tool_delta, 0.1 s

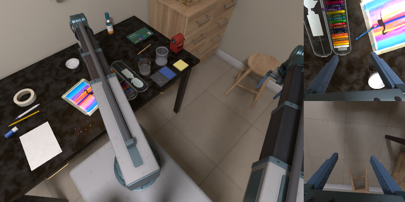R 585 686 497, 0 100 0, -67 0 75, 80. L -334 687 719, 0 100 -1, -75 0 -66, 80. Camera 834, 0 84 54, 100 0 0

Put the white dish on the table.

R500500500500500500500 L476530500500500500500
